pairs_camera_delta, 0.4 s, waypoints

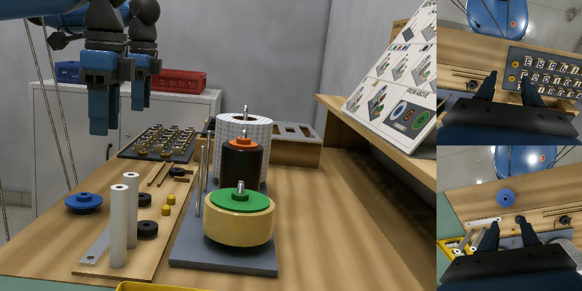R -191 -35 695, -8 97 24, 7 -23 97, 44. L -193 -103 1026, -8 97 24, 7 -23 97, 52. Base. Camera 303, 8 -97 -24

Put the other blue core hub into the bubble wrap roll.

R: position x=-34 y=+56 z=+9 rotation rx=+0.0 ry=+0.0 rz=+0.1 | L: position x=+0 y=+0 z=+0 | base forward=+0 left=+0 turn_left=+0.0
